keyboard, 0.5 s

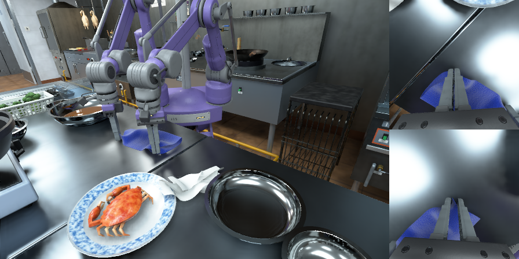R -309 367 684, 1 100 1, -19 -1 98, 15. L -142 359 564, 0 100 0, -99 0 -15, 2. Camera 1181, -2 46 89, 100 5 0

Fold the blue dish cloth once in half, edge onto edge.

R> d1 s4 x14 L> a1 w1 x2
